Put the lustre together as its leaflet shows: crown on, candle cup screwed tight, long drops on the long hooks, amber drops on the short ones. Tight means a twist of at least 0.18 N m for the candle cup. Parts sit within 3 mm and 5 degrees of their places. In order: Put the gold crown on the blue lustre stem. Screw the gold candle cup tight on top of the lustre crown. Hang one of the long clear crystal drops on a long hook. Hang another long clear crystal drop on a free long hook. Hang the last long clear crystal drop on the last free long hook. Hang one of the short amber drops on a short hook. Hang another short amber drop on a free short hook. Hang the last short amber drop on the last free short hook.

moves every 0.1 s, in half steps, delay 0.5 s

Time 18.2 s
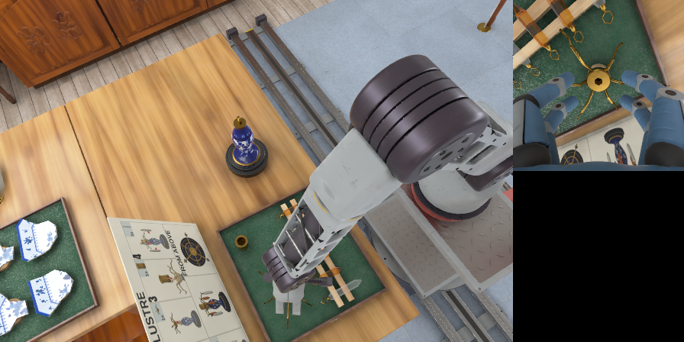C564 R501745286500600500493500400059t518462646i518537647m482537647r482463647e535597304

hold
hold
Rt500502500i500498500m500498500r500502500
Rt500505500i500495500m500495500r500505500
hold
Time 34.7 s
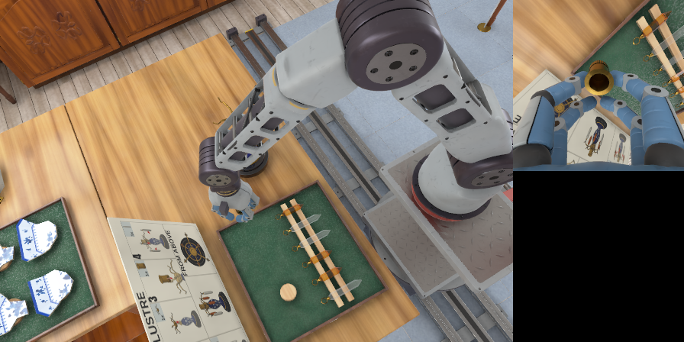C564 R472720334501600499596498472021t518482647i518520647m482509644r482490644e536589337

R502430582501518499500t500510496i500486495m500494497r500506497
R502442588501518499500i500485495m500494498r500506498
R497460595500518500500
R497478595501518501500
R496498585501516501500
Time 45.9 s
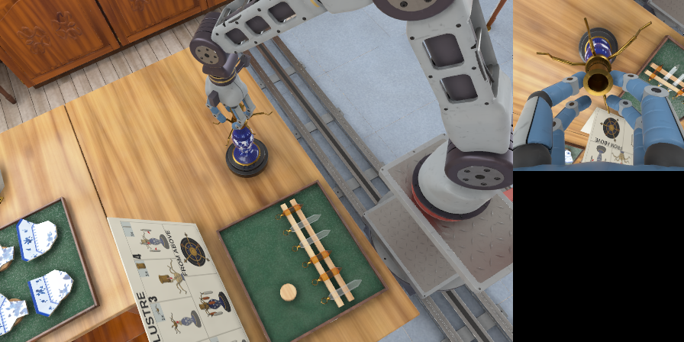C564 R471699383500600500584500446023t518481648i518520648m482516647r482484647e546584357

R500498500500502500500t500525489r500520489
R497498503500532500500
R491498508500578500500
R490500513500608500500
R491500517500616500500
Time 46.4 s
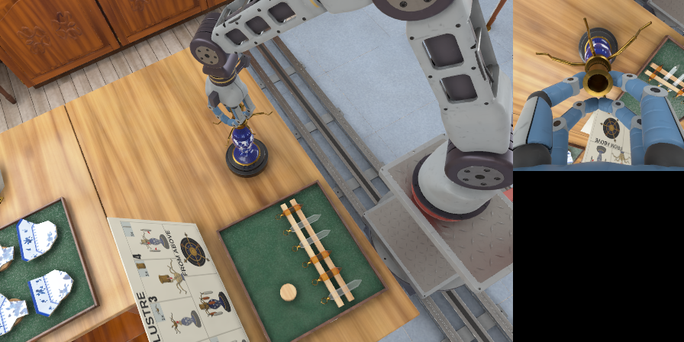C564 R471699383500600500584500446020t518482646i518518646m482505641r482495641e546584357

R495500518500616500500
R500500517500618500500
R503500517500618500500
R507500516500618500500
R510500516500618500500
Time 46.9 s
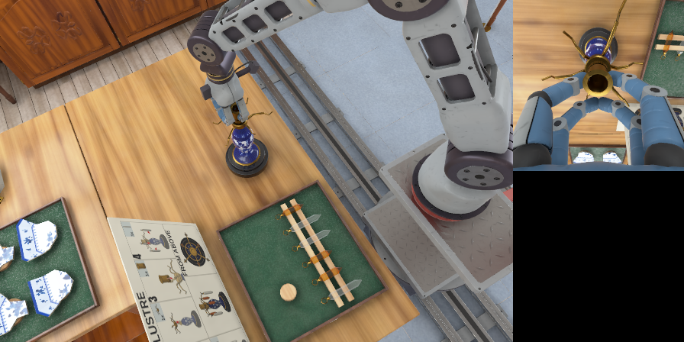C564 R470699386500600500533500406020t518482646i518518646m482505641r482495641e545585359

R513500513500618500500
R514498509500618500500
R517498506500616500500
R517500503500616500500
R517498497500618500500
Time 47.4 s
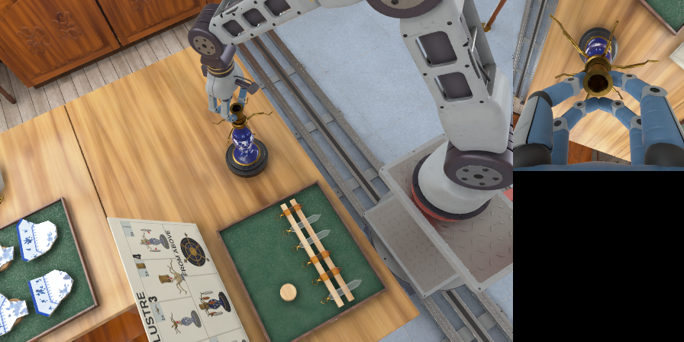C564 R470699390500600500435500424020t518482646i518518646m482505641r482495641e545585361

R517498495500618500500
R516500490499618501500
R513500487499618501500
R512500486500618500500
R507500485500618500500
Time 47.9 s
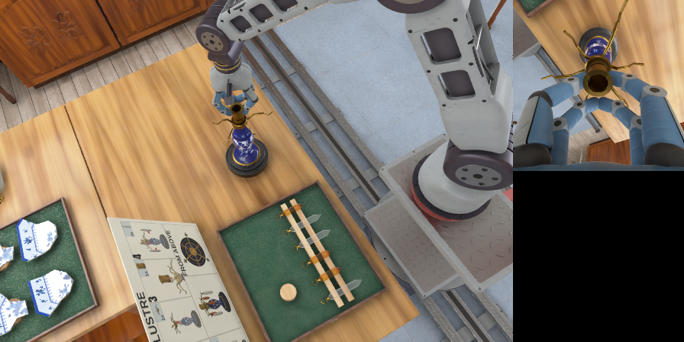C564 R475699392500600500402500517020t518482646i518518646m482505641r482495641e547584361

R505500482500616500500
R500500480500616500500
R496500482500618500500
R493500482499618501500
R490500484499618501500
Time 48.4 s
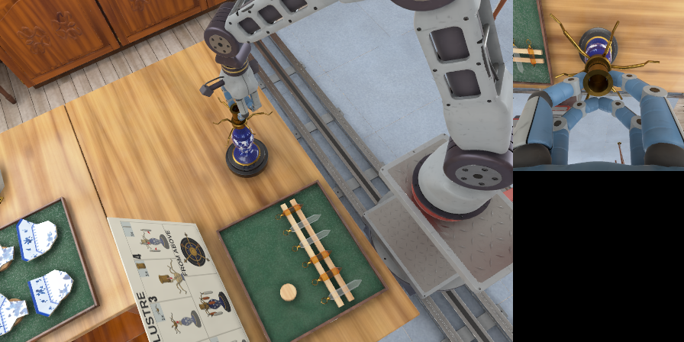C564 R478699389500600500466500594020t518482646i518518646m482505641r482495641e550582359

R486500486500618500500
R483500488500618500500
R482500493500616500500
R482500498500616500500
R486500500500584500500i499465481
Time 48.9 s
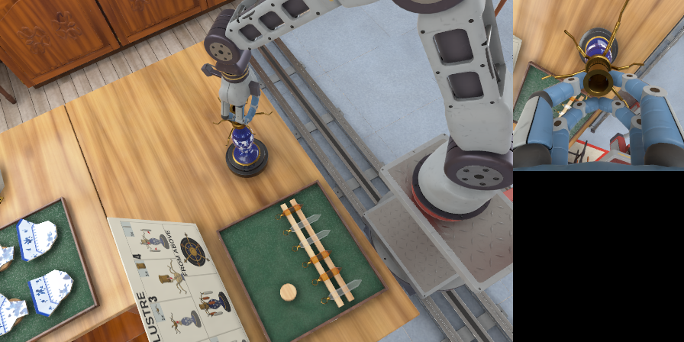C564 R478699384500600500564500577020t518482646i518518646m482505641r482495641e550582357

R493500501500540500500i499465481
Ri499465482
Ri499465482
Rt501522490i499468484m500482490r500519490
Rt500510496i499484494m500491496r500509496
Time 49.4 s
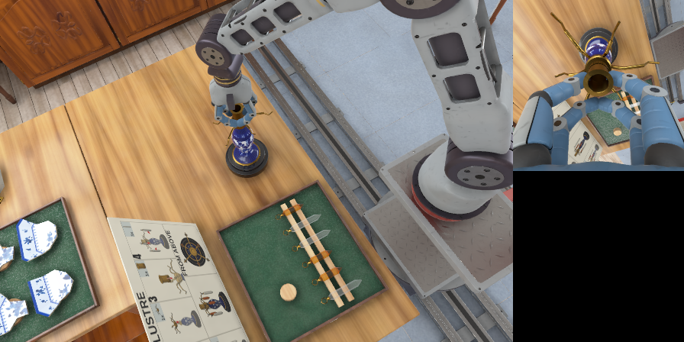C564 R473699382500600500600500492020t518482646i518518646m482505641r482495641e547583357

Rt500499500i500499500m500499500r500501500
R500500500i500501500m500501500r500499500
hold
Rt500500499m500500499r500500499
Rt500498500i500501500m500501500r500499500
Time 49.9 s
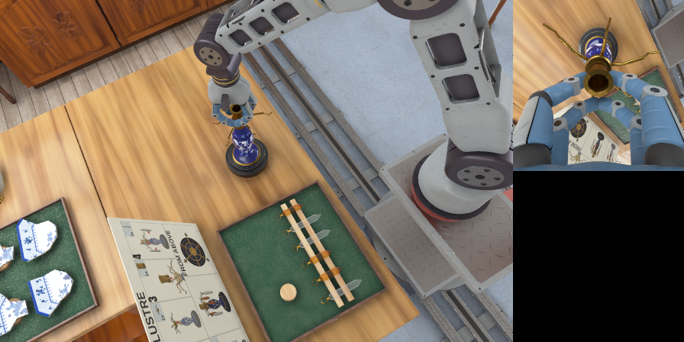C564 R473699382500600500599500487020t518482646i518518646m482505641r482495642e547583357

Rt500494500i500504500m500507501r500493501
Ri500505499m500512503r500488502
Rt501497500m500513503r500487503
R500500500500498500500i500501500m500510503r500490503
R506500500500464500500m500507502r500494502
R513500502500416500500r500496501
R517500503500386500500
R518500507500376500500
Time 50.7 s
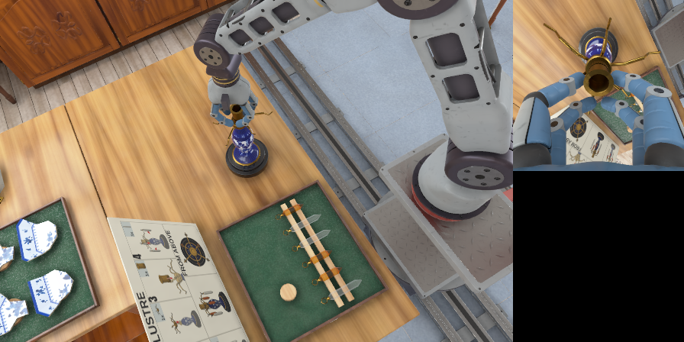C564 R473699383500600500599500488033t518475646i518524646m482515644r482485644e547583357

R517500512500374500500
R514500514500374500500
R508500517500374500500
R504500518500374500500
R500500520500374500500
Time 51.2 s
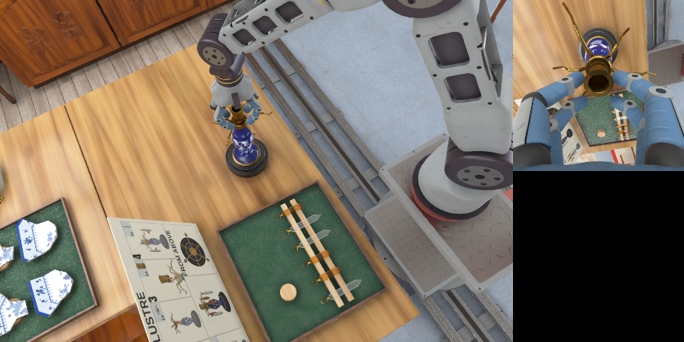C564 R476699383500600500589500545034t519475646i518525647m482524646r482476646e549582357

R495500518500374500500
R493500518500374500500
R490500515500374500500
R486500514500374500500
R483500508500374500500
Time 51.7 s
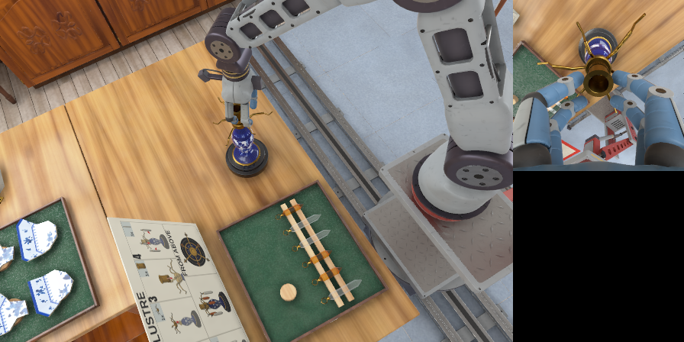C564 R478699387500600500498500600034t519475646i518525647m482524646r482476646e550582359

R482500504500374500500
R480500500500374500500
R480500497500374500500
R482500493500374500500
R485500490500374500500
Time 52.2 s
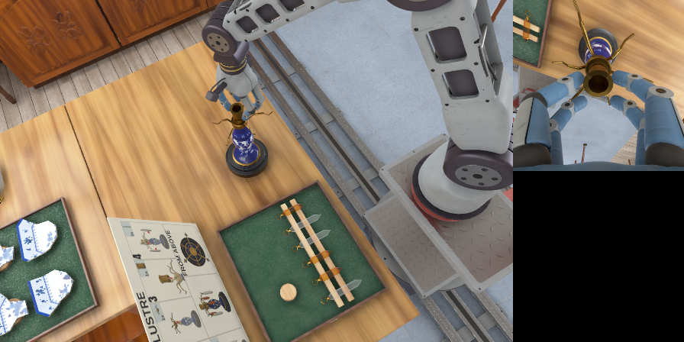C564 R476699391500600500409500542034t519475646i518525647m482524646r482476646e548584361

R489502486500374500500
R492500483501374501500
R495500480501374501500
R499500482500374500500
R503500480500374500500
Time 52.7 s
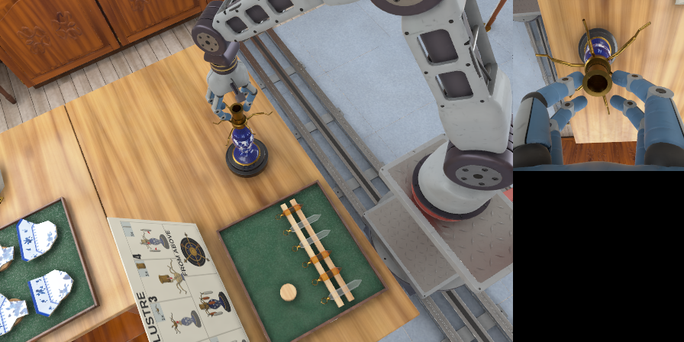C564 R471699391500600500423500437034t519475646i518525647m482524646r482476646e544586361

R507498482500374500500
R512498483500374500500
R509500492500410500500
R506500497500458500500
hold
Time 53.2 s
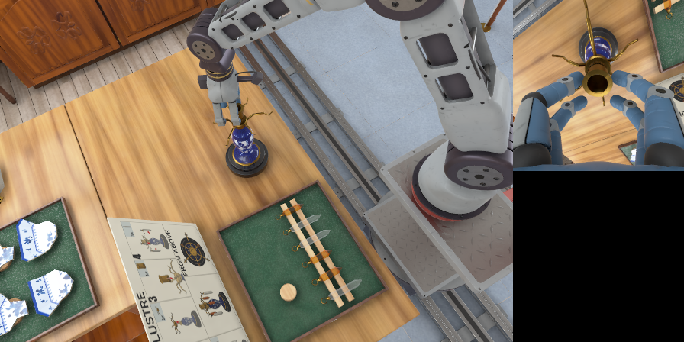C564 R469699386500600500523500403034t519475646i518525647m482524646r482476646e544585359

hold
R500500500
Rt500503500i500496500m500497500r500503500
Rt500507500i500493500m500494500r500507500
Rt500509500i500490500m500490500r500510500
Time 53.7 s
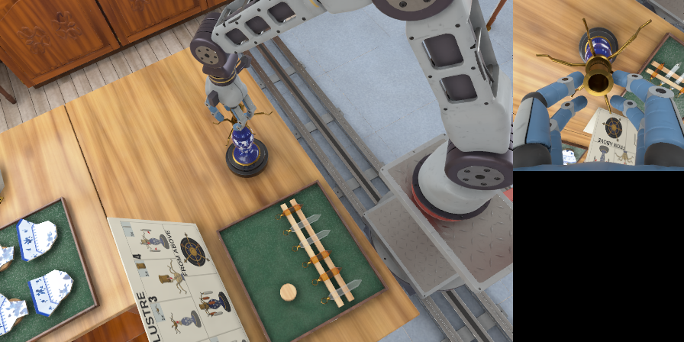C564 R471699383500600500583500445034t519475646i518525647m482524646r482476646e546584357

Rt500511500i500490500m500490500r500510500
Rt500505498i500490496m500494497r500507497
Rt500513493i500477489m500484491r500517491
Rt500522488i500465480m500475484r500526484
Rm500478488
Rt500525489i500465482m500480490r500519490
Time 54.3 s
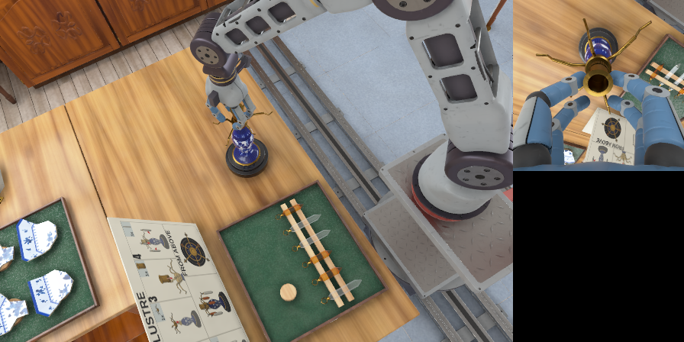C564 R471699383500600500583500444024t519480647i518520647m482517646r482483646e546584357

hold
R496498504500536500500
R490498510500584500500
R488500514500616500500
R491500517500624500500
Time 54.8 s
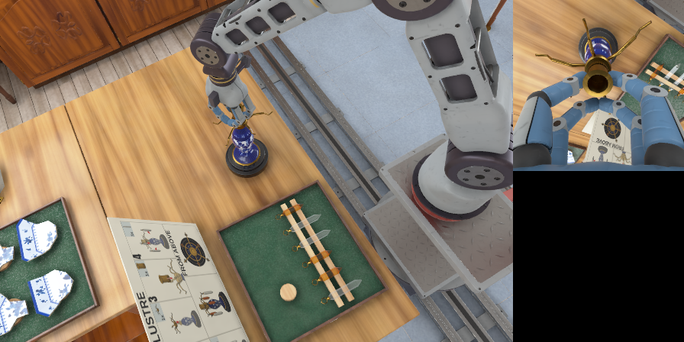C564 R471700383500600500583500444021t519481646i518518646m482505640r482495640e546584358

R495500518500626500500
R500500520500626500500
R504500518500626500500
R508500517500626500500
R513500516500626500500
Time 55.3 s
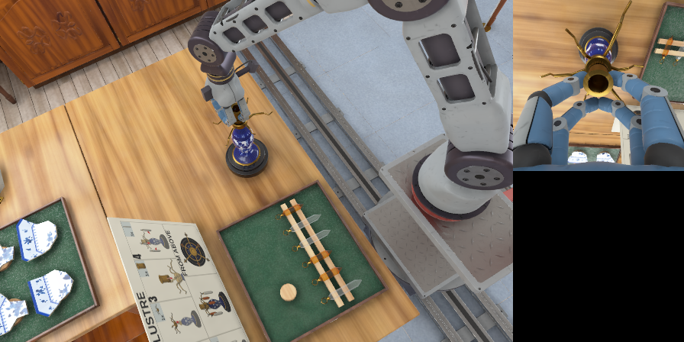C564 R470699385500600500537500407020t519482646i518518646m482505641r482495641e544585359

R517500512500626500500
R518500507500628500500
R520500503500628500500
R518500499500626500500
R518500496500626500500
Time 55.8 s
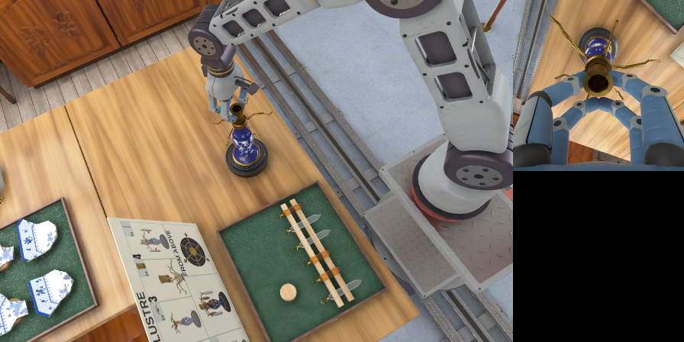C564 R470700390500600500433500426020t519482646i518518646m482505641r482495641e545586361

R517500492500626500500
R516500487499626501500
R512500483499626501500
R507498482500626500500
R503498480499626499500
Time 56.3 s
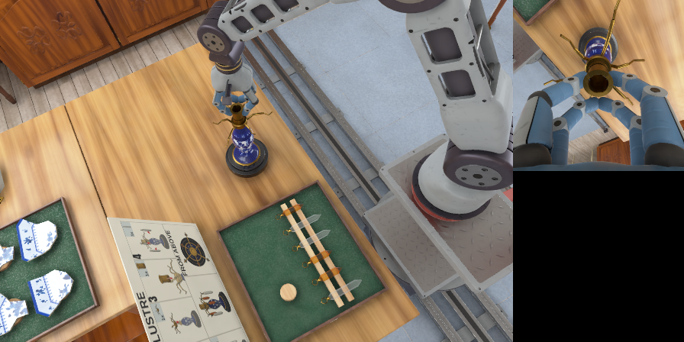C564 R475700391500600500404500528020t519482646i518518646m482505641r482495641e548584361

R500500480500626500500
R495500480500626500500
R490498481500626500500
R486498486500628500500
R483500488500628500500
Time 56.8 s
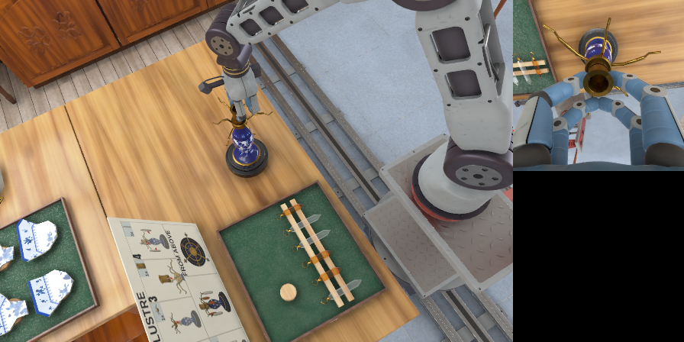C564 R479700388500600500483500599020t519482646i518518646m482505641r482495641e550582359

R482500493500626500500
R483498497500624500500
R486498500500590500500
R494500500500544500500
hold
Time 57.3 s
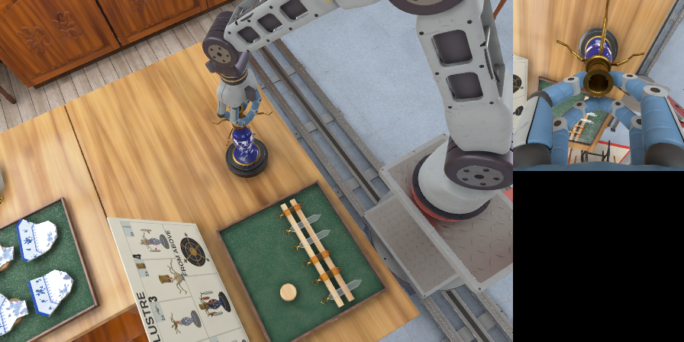C564 R477700383500600500582500558020t519482646i518518646m482505641r482495641e549582357

hold
Rt500522490i500468484m500483490r500518490
Rt500510496i500484494m500492496r500508496
Rt500499500i500500501m500499500r500500501
Ri500501500m500501500r500499500
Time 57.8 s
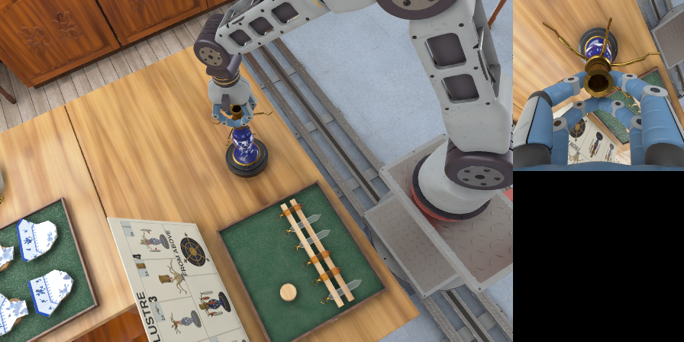C564 R473700382500600500599500487020t519482646i518518646m482505641r482495641e547583357

hold
Rt500500499i500501499m500500499r500500499
R500500500t500499500i500501500m500501500r500499500
Rt500495500i500505500m500507501r500493501
Rt500494500i500504500m500512503r500488503
Rt500496500m500513504r500487503
R500500500501498501500t500499500m500511503r500490503
R506500500501464501500t500502501m500507502r500494502
R513500502500416500500r500496501
R517500506500384500500t500501500
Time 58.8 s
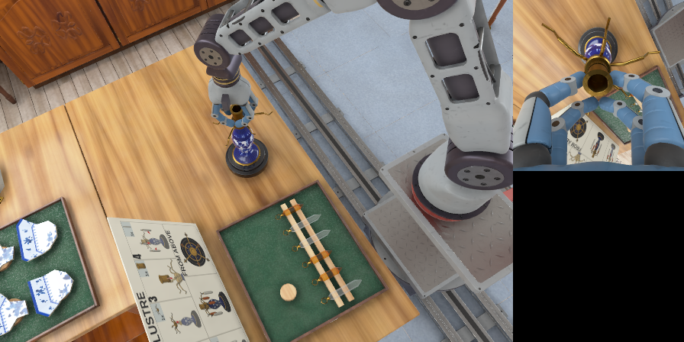C564 R473700382500600500599500487030t519476646i518523647m482510642r482489643e547583357

R517500509500376500500
R515500510500374500500
R511500514500374500500
R508498517500374500500m500501500
R505498520500374500500
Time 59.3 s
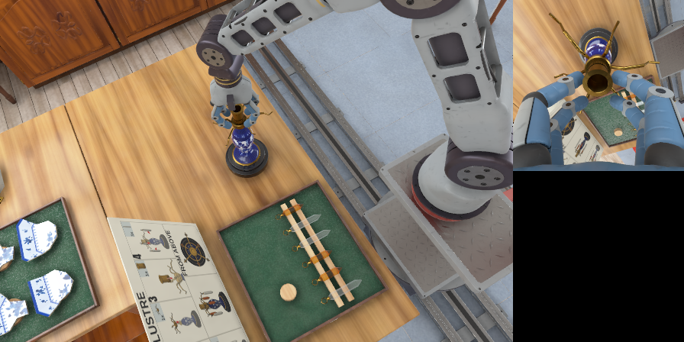C564 R475700383500600500597500525033t519475647i518525647m482523646r482477646e548583357

R500500520500374500500
R495502518500374500500
R491502517500374500500
R490500515500374500500
R486498514500374500500
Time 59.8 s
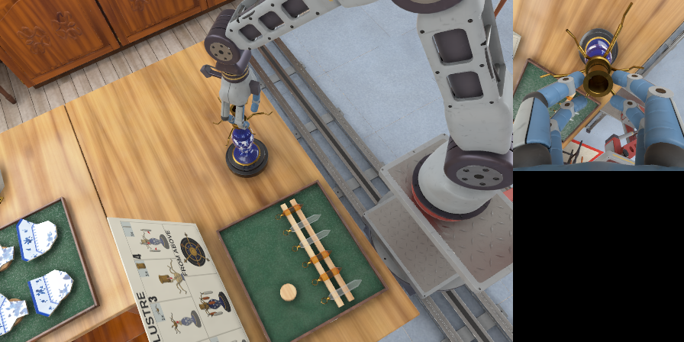C564 R478699386500600500520500598033t519475646i518525647m482524646r482476646e550582358

R483498508500374500500
R482500504500374500500
R480502500500374500500
R482500498501374501500
R482500493501374501500
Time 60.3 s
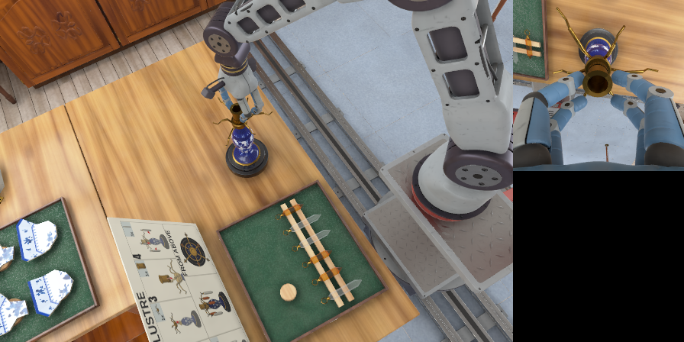C564 R477700391500600500421500561033t519475646i518525647m482525646r482476646e548583361

R486500488500374500500
R487502484500374500500
R492500483500374500500
R493500482500374500500
R499500482500374500500
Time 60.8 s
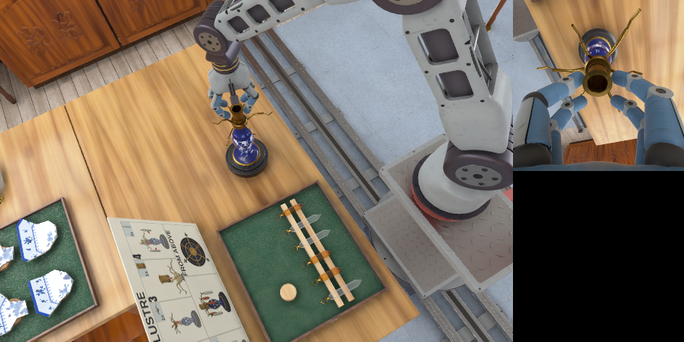C564 R472699391500600500410500455033t519475646i518525647m482525646r482476646e545585361

R503500480500374500500
R507500482500374500500
R510500485500376500500
R510500490500410500500
R504498496500458500500
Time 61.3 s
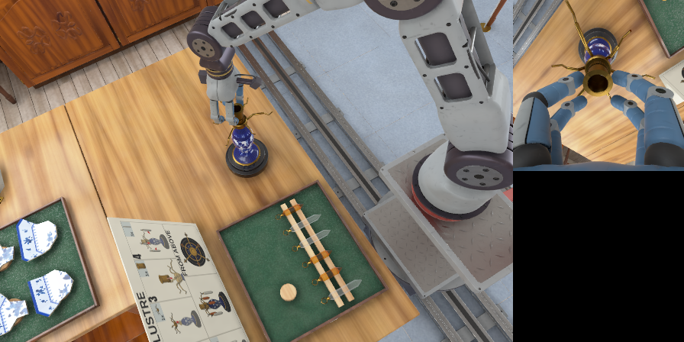C564 R469700387500600500501500400033t519475646i518525647m482525646r482476646e544586359

R501500499500490500500
hold
Ri500499500
Rt500504500i500496500m500496500r500504500
Rt500507500i500492500m500493500r500507500
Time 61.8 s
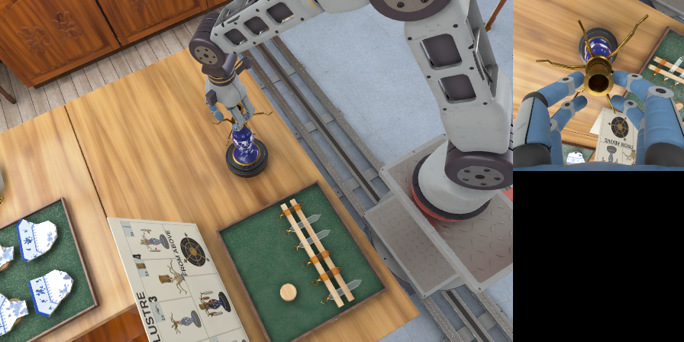C564 R471700383500600500582500443033t519475646i518525647m482525646r482476646e545584358

Rt500510500i500490500m500490500r500510500
Rt500508500m500492500
Rt500507497i500489495m500491496r500509496
Rt500515492i500475488m500481490r500519490
Rt500523487i500465480m500473483r500527483
Ri500467482m500479488r500521488
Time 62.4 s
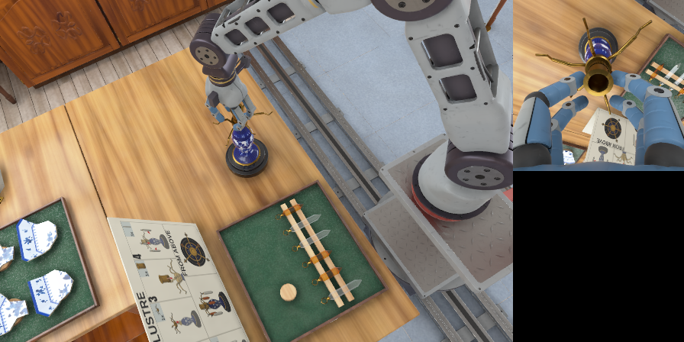C564 R471700383500600500583500444024t519480646i518520647m482520646r482480646e545584358

Rt500525489i500465482m500480490r500520490
Rm500481490
R496498504500534500500
R491498511500584500500
R490498515500616500500
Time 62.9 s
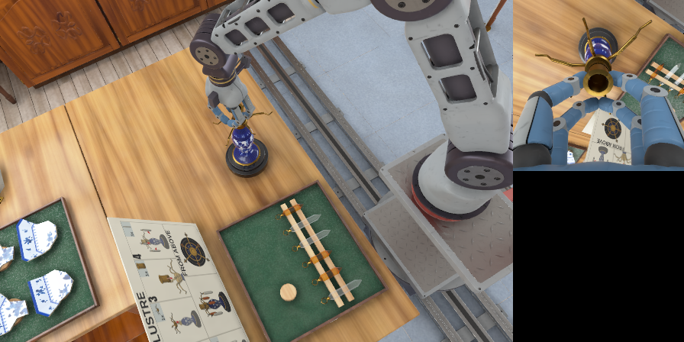C564 R471700383500600500583500444020t519482646i518518646m482505640r482495640e545584358

R493500518500624500500
R497500520500626500500
R501500518500626500500
R504500518500626500500
R508500517500626500500
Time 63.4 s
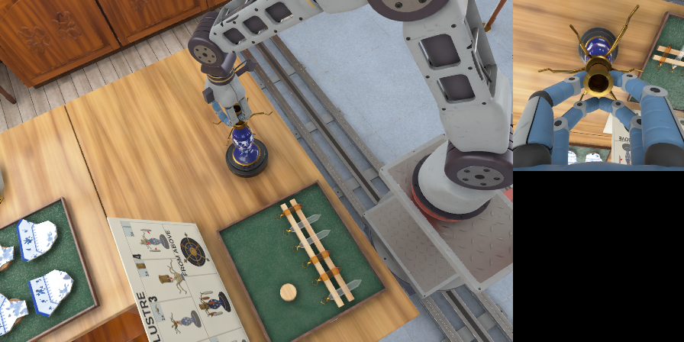C564 R470700385500600500547500412019t519483646i518518646m482505641r482495642e544585358

R511500514500626500500
R514500512500626500500
R515500507500626500500
R517500503500626500500
R518500499500626500500
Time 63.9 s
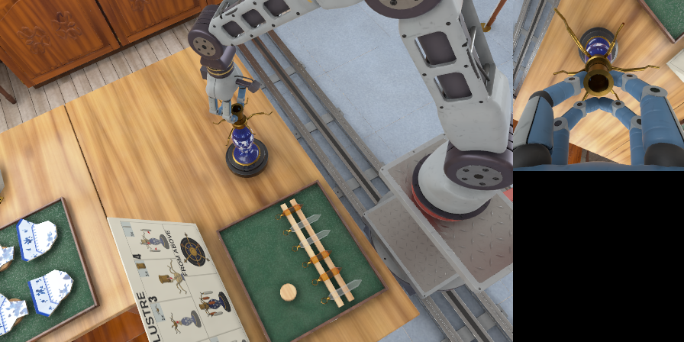C564 R470700390500600500442500419019t519483646i518518646m482505641r482495642e544586361

R517500495500626500500
R516500490500628500500
R513500487500628500500
R510500485499626501500
R506500483499626501500
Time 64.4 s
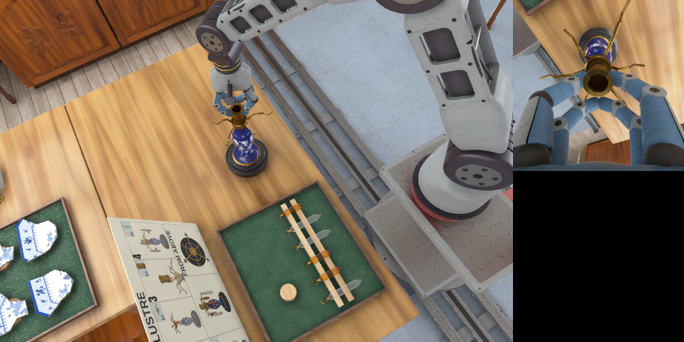C564 R475700392500600500401500517019t519482646i518518646m482505641r482495642e547584361

R502500482500626500500
R497500480500626500500
R495500480500626500500
R490500481500626500500
R486500486500626500500
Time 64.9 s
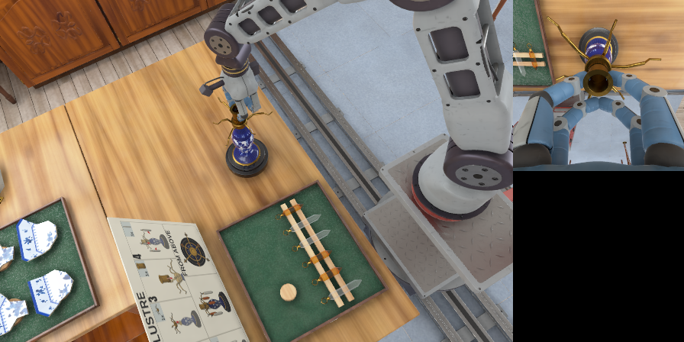C564 R478700388500600500472500596019t518482646i518518646m482505641r482495642e550582359

R483500488500626500500
R482500493500626500500
R480500497500626500500
R484500498500592500500
R493500501500542500500
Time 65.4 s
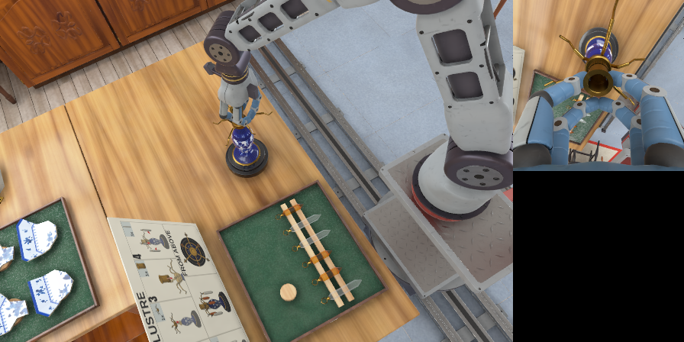C564 R477700384500600500574500567019t518482646i518518646m482505641r482495642e549582357

R499500501500510500500
hold
hold
Rt500523489i500468484m500482490r500518490
Rt500511496i500485494m500492496r500508496
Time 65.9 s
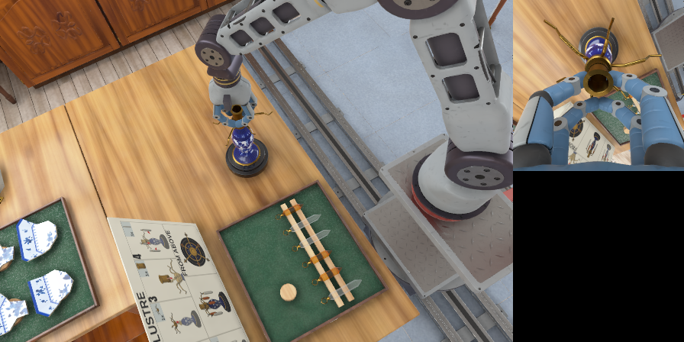C564 R473700382500600500599500488019t518483646i518518646m482505641r482495642e547583357

Rt500499500i500499500m500499500r500501500
Ri500501500m500501500r500499500
Rt500499500
Rr500500499
Rt500499500i500501500m500501500r500499500
Rt500495500i500505500m500507501r500493501
Rt500493500i500506500m500512503r500487503
Rt500496500i500504500m500513504r500486504
Rt500499500i500501500m500510503r500489503
Rt500501500m500506502
R500500500500498500500t500501500m500504501r500497501
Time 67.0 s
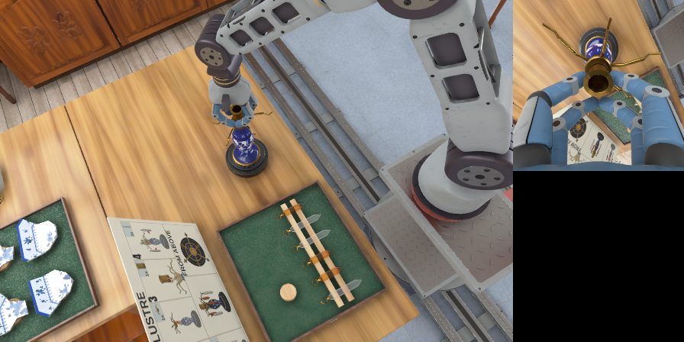C564 R473700383500600500599500488025t518480647i518521647m482508642r482492642e547583357

R506500500500466500500
R511500500500422500500r500499500
R515498504500394500500r500499500
R515498507500386500500
R515500510500384500500
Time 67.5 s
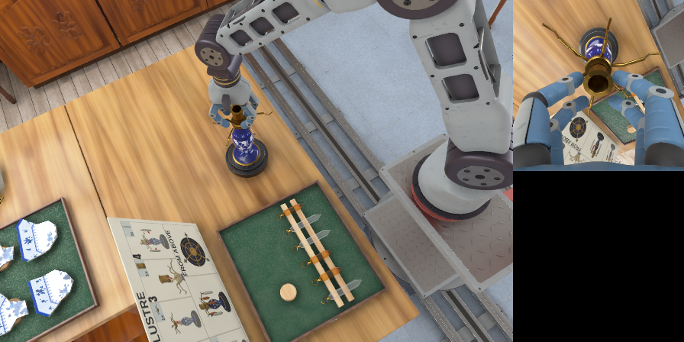C564 R473700383500600500599500488034t518475647i518525647m482522646r482477646e547583357

R514502512500382500500
R511500514500382500500
R507500516500382500500
R503500517500384500500
R498500518500384500500
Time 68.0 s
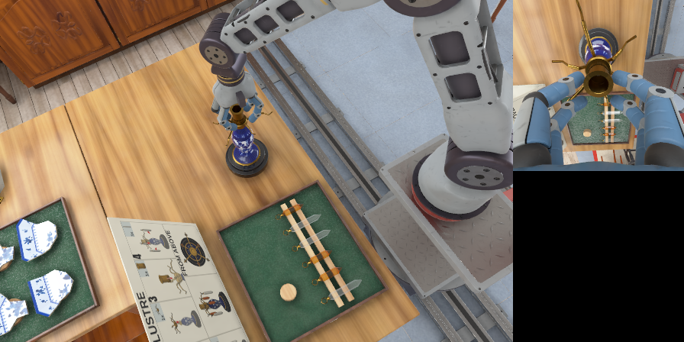C564 R476700384500600500580500560034t518475647i518525647m482524647r482476647e549582357

R494500517500384500500
R490500515500382500500
R488500514500382500500
R487498513500384500500
R484500510500384500500
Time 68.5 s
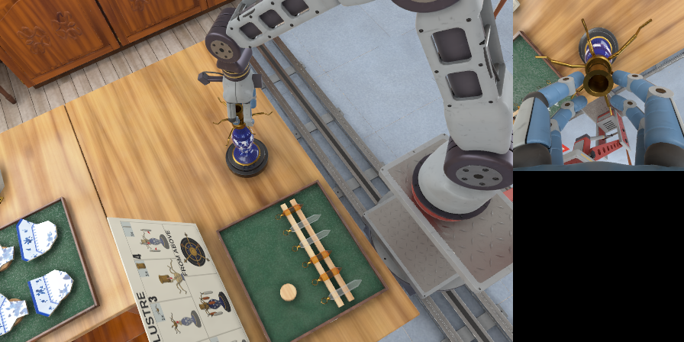C564 R478700388500600500489500599034t518475647i518525647m482524647r482476647e550582359

R483500505500382500500
R482500501500382500500
R483500497500384500500
R483500494500384500500
R485500490500384500500
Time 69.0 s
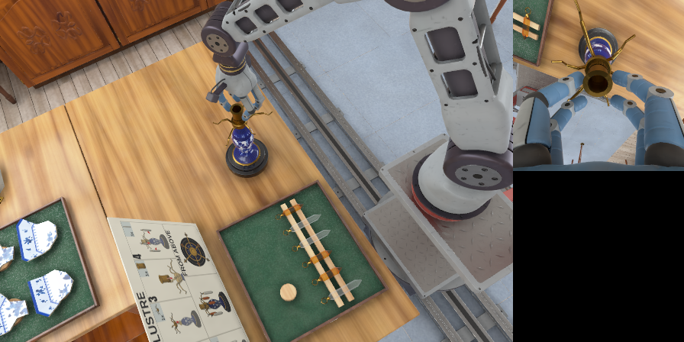C564 R476700391500600500409500541034t518475647i518525647m482524647r482476647e547584361

R486502486500382500500
R490502484500384500500
R495500489500416500500
R497498494500462500500
hold
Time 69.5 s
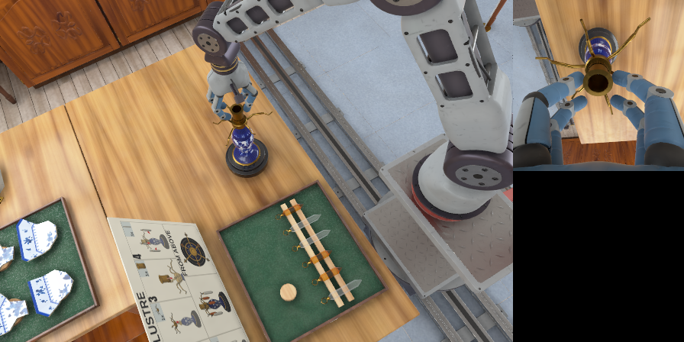C564 R471700391500600500418500442034t518475647i518525647m482524647r482476647e545586361

R500500500
R501500501500500500500t500501500i500499500m500499500r500501500
Rt500505500i500495500m500496500r500504500
R500500500t500508500i500492500m500492500r500507500
Rt500510500i500490500m500490500r500510500
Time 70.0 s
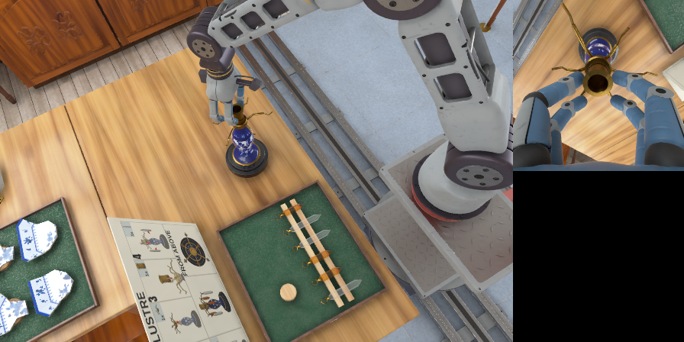C564 R469700388500600500474500403034t518475647i518525647m482524647r482476647e544586360

Rt500503500i500494500m500495500r500507500
Rt500500499i500500499m500495500r500505500
Rt500505498i500495498m500497499r500502499
Rt500515494i500481492m500484493r500515493
Rt500524490i500469486m500473486r500526486
Rt500528486i500463480m500470482r500529482
